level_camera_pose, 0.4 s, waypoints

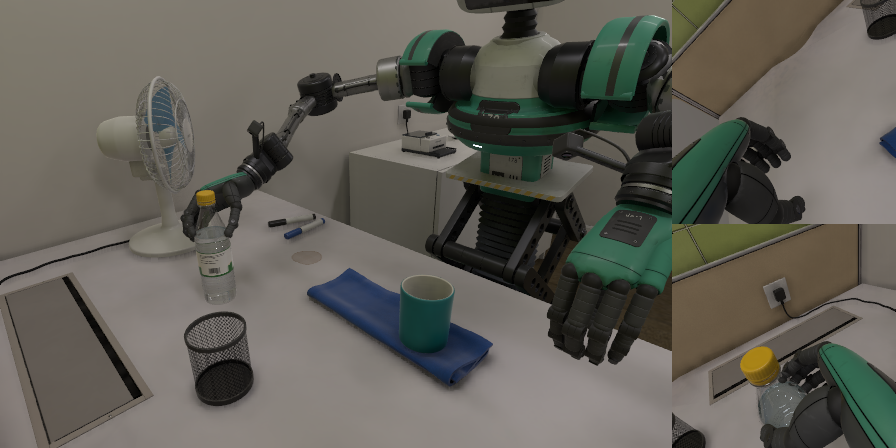R -240 299 680, -1 61 -79, -100 0 1, 51, tips 16 13 124, 21 78 125, 4 81 125, -13 78 122, -27 77 109. L 251 281 352, 0 100 0, 79 0 61, 42, tips 15 -18 124, 21 -75 125, 4 -75 125, -13 -75 122, -27 -78 109. Camera 441, -1 39 92, 100 3 0
R440575420499561421400500501051t500500500i500500500m500500500r500500500l500500500 L563570338500600500579500561042t500500500i500500500m500500500r500500500l500500500

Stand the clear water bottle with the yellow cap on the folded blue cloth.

R440571420499561421400500501034t502544486i499474494m501482497r501492499l500495500 Lm500500499l499500500
